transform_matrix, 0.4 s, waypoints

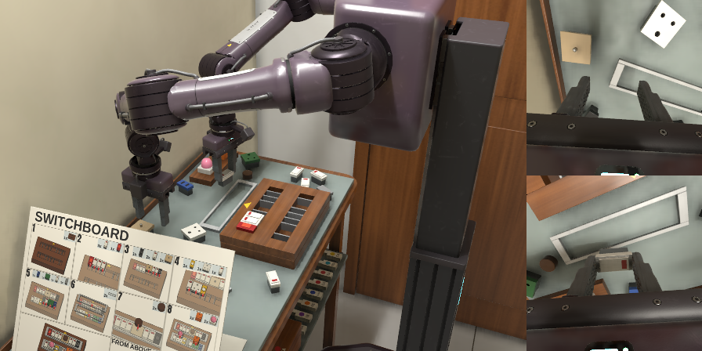R 461 -83 115, 0 0 -100, 25 97 0, 44. L 529 160 117, 0 0 -100, -100 5 0, 60. Base. Camera -171 1081 935, 35 -77 -53, -91 -40 -1
right matrix: -0.969 0.246 0.005 0.461 0.246 0.969 0.001 -0.083 -0.004 0.002 -1.000 0.115; gripper: 0.044
left matrix: -0.047 -0.999 0.000 0.529 -0.999 0.047 0.004 0.160 -0.004 0.000 -1.000 0.117; gripper: 0.060
base: 0.000 0.000 0.000

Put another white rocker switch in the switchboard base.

right matrix: -0.774 0.633 0.004 0.425 0.633 0.774 -0.001 -0.060 -0.004 0.002 -1.000 0.121; gripper: 0.034
